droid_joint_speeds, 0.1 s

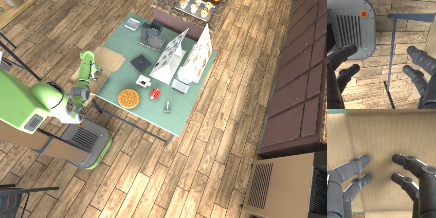R joints -27 4 54 39 140 118 -14, 509 21 779, 0 0 -100, -100 -2 0, 33, tips 18 -24 146, 18 25 147, -18 24 146, -18 -24 147. L joints -82 -40 11 133 121 128 35, 155 57 761, 22 1 -98, 98 1 22, 78, tips 18 47 147, 18 -46 147, -18 -46 147, -18 46 147. Torso joints 676. Base. Camera -22 -723 2064, 38 7 -92, 43 -89 11

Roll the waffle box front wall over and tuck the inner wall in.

[-0.01, -0.08, 0.05, 0.05, -0.01, 0.02, 0.00, 0.74, 0.000, 0.000, 0.000, 0.000, 0.000, 0.000, 0.000, 0.000, 0.000, 0.000, 0.000, 0.000, -0.18, 0.08, -0.14, -0.15, 0.05, -0.27, 0.37, 0.13, 0.000, 0.057, 0.001, 0.000, -0.056, 0.001, 0.000, -0.056, 0.001, 0.000, 0.056, 0.001, 0.000, 0.000, 0.000, 0.00]
